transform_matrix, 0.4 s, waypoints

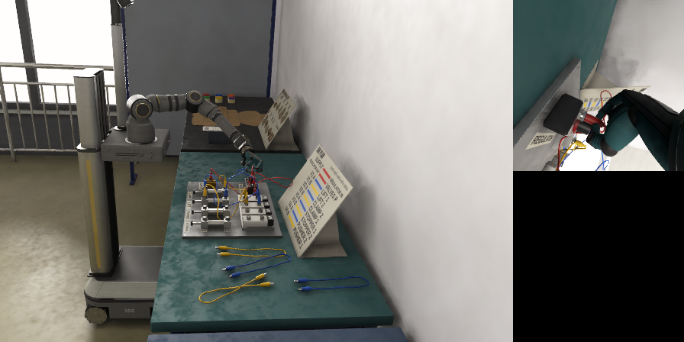R 587 -235 76, -30 -87 -40, 92 -38 12, 1, tips 15 29 90, 16 46 91, 5 38 52. Base. Camera 458 -2001 832, 8 92 -39, 100 -6 6
matrix: 0.254 0.918 -0.303 0.587 0.329 -0.377 -0.866 -0.235 -0.910 0.121 -0.398 0.076; gripper: 0.001; thumb: 0.015 0.029 0.090; index: 0.016 0.046 0.091; middle: 0.005 0.038 0.052
base: 0.000 0.000 0.000

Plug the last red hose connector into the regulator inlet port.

matrix: 0.256 0.918 -0.303 0.587 0.330 -0.378 -0.865 -0.235 -0.909 0.121 -0.400 0.078; gripper: 0.006; thumb: 0.015 0.024 0.090; index: 0.016 0.048 0.091
base: 0.000 0.001 0.000
